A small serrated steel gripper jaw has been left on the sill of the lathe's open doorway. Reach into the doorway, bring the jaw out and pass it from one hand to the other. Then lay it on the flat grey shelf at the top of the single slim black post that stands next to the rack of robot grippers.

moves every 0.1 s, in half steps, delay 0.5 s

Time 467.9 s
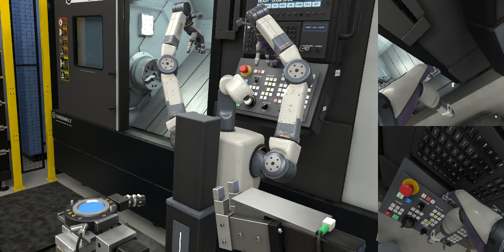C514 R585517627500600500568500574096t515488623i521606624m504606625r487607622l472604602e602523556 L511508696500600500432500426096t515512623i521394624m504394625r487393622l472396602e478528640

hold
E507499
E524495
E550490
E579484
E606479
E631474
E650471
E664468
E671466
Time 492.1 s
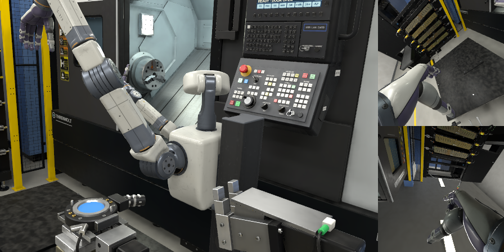C514 R408537715498413550405517526072t515488623i515606624m506544574r490540566l479539560e496617660 L383508530500600500574500432096t515512623i521394624m504394625r487393622l472396602e439528496

R538544547476508515500t500502501i500498501
R551556561469510520500
R555558563469510522500t500501500e519522510
R555562559469512522500l500500501e523522511
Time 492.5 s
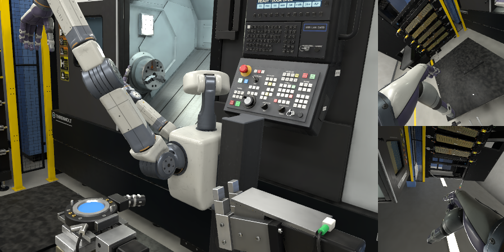C514 R408537715499414550405516526071t515488623i515605624m506544574r490540566l479539560e496618660 L383508530500600500574500432096t515512623i521394624m504394625r487393622l472396602e439528496

R558562556471514523500t500502501i500498501e521520511
R556564553471514523500
R556562553471514523500e513516506
R556568551471514523500t500505501i500495501m500500499l501500499e512518503
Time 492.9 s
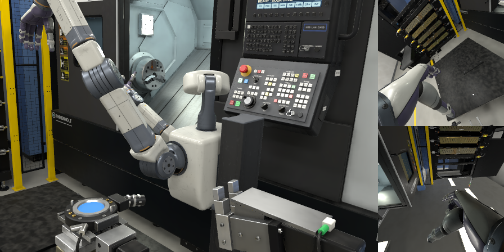C514 R418548727513426566405509529068t515490624i515603625m506544574r490540566l479539559e498623660 L383508530500600500574500432096t515512623i521394624m504394625r487393622l472396602e439528496

R560570550471516523500t500503500i500498500m500500501l501500500e515516506
R563574546471518525500t500508502i500495501m500500499r500500499l500500499e516518504
R563574542473518525500t500501500i499504499m500500501r500500501l500501500e523514513
R564574538473518523500i499504498r500500501e519514510
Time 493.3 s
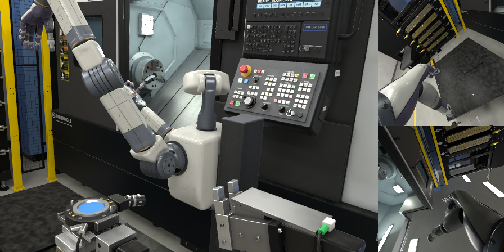C514 R430562739530444577407501537064t515492624i516600626m506544574r490540566l478539560e501627662 L383508530500600500574500432096t515512623i521394624m504394625r487393622l472396602e439528496

R564572536473518523500e518516504
R563576530473518523500t500500499i500502499e523514509
R563576528475520523500t500503499i500503498l500499500e525512511
R565580526475520523500i500504498
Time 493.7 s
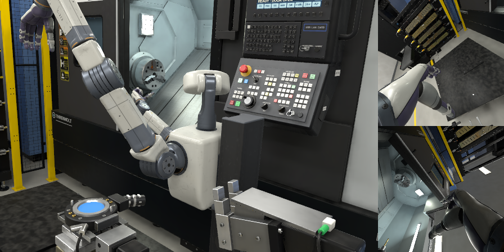C514 R444578749547467582412494548054t515499626i516592627m506544574r490540566l479539559e505631663 L383508530500600500574500432096t515512623i521394624m504394625r487393622l472396602e439528496

R562576524475520523500t500503500i500504499m500500499r500500499
R539548513484512514500t500515501i500490501m500500497r500500497l501501498
R514518504493506505500t500501500i500504498m501500500r500500499l501500500
Ri500507498m500500501r500500501
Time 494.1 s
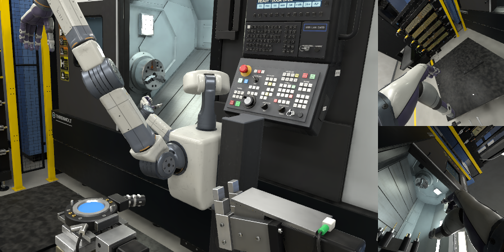C514 R457594755561490579421491560055t515498625i515593627m506543575r490540567l479539560e510634665 L383508530500600500574500432096t515512623i521394624m504394625r487393622l472396602e439528496

Ri500512497l500500501
hold
Ri500505498
Rt500501500i500506498
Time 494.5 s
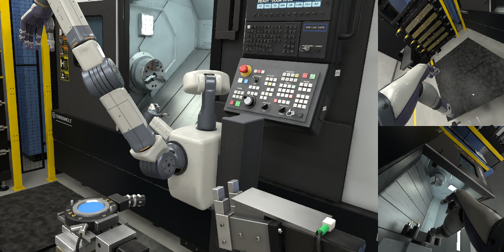C514 R466605758568506573427490568042t515507625i515585628m506543573r490540565l479539558e512637665 L383508530500600500574500432096t515512623i521394624m504394625r487393622l472396602e439528496

Rt500514501i500495501m500500498r500500498l500500499
Rt500499500i500504498m501500500r500500499l501500500
Ri500505498m500500501l500500501
Rt500493499i500506497m500500501r500500501l500500501
R512516501495504505500t500503500i500504499
